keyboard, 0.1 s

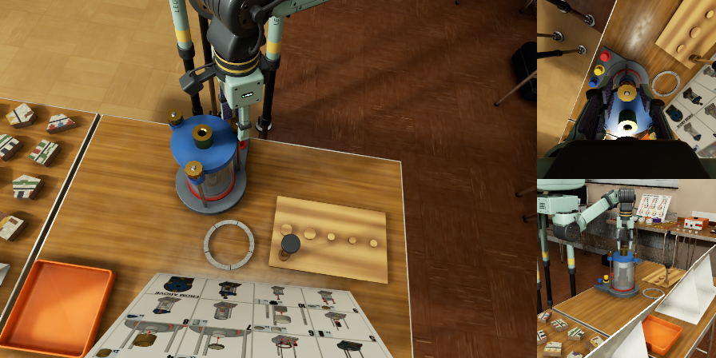R -18 472 339, 0 100 0, 39 0 -92, 42. Base. Camera 1457, 7 90 42, 100 -8 0

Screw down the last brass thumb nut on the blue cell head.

> s1 q12
